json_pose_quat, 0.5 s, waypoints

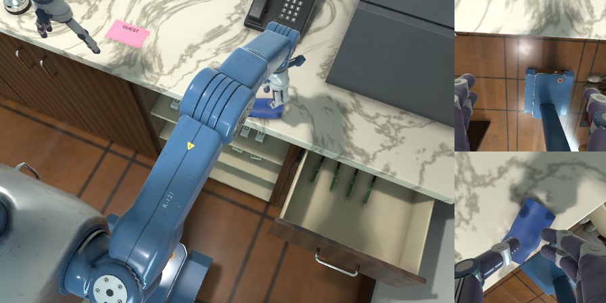R 672 -293 301, 5 -1 -100, -62 -79 -2, 24, tips 0 -21 145, 12 20 147, -12 20 147. L 546 225 422, 0 0 -100, 0 -100 0, 126, tips 0 75 145, 12 -74 147, -12 -74 147. Camera 108 -401 1208, 36 15 -92, 40 -92 0
{"right": {"position": [0.672, -0.293, 0.301], "rotation": [0.005, -0.945, 0.327, -0.025], "gripper": 0.024, "thumb": [0.000, -0.021, 0.145], "index": [0.012, 0.020, 0.147], "middle": [-0.012, 0.020, 0.147]}, "left": {"position": [0.546, 0.225, 0.422], "rotation": [0.000, 1.000, 0.000, -0.001], "gripper": 0.126, "thumb": [0.000, 0.075, 0.145], "index": [0.012, -0.074, 0.147], "middle": [-0.012, -0.074, 0.147]}}

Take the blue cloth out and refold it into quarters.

{"right": {"position": [0.639, -0.275, 0.249], "rotation": [-0.023, -0.813, 0.582, 0.010], "index": [0.012, 0.021, 0.147]}}
